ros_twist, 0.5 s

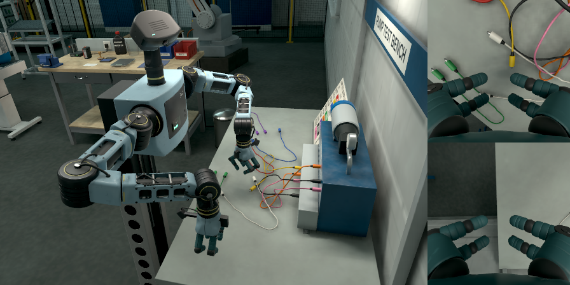R 345 -401 184, 0 0 -100, 1 100 0, 29, tips 19 -22 109, 19 23 109, -19 23 109, -19 -23 109. L 342 115 88, 1 0 -100, 83 -56 1, 30, tips 19 23 109, 19 -23 109, -19 -23 109, -19 23 109. Base. Camera 571 -1037 917, -26 83 -50, 96 26 -6

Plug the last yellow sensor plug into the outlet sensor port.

right_twist: {linear: {x: 0.007, y: 0.000, z: -0.003}, angular: {x: 0.00, y: 0.01, z: 0.00}}
right_gripper: {position: 0.029}
right_thumb: {thumb_x: 0.000, thumb_y: 0.000, thumb_z: 0.000}
right_index: {index_x: 0.000, index_y: 0.000, index_z: 0.000}
right_middle: {middle_x: 0.000, middle_y: 0.000, middle_z: 0.000}
right_ring: {ring_x: 0.000, ring_y: 0.000, ring_z: 0.000}
left_twist: {linear: {x: 0.007, y: 0.000, z: -0.003}, angular: {x: 0.00, y: 0.01, z: 0.00}}
left_gripper: {position: 0.030}
left_thumb: {thumb_x: 0.000, thumb_y: 0.000, thumb_z: 0.000}
left_index: {index_x: 0.000, index_y: 0.000, index_z: 0.000}
left_middle: {middle_x: 0.000, middle_y: 0.000, middle_z: 0.000}
left_ring: {ring_x: 0.000, ring_y: 0.000, ring_z: 0.000}
cmd_vel: {linear: {x: 0.080, y: -0.003}, angular: {z: -0.002}}
